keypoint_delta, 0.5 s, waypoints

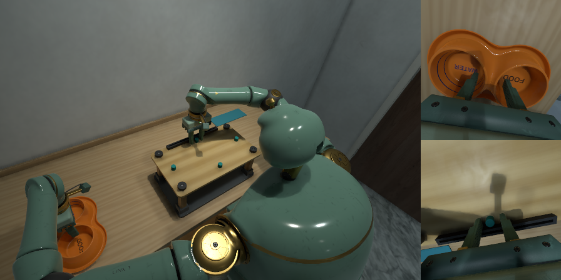R -12 608 676, 0 100 0, -81 0 -59, 38. L -408 726 337, 0 100 0, 58 0 -81, 54. Base. Camera 772, 5 67 74, 100 -8 0

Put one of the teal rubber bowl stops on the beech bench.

R500500500469500478530500523 L501500500498501501499500501 B500500500
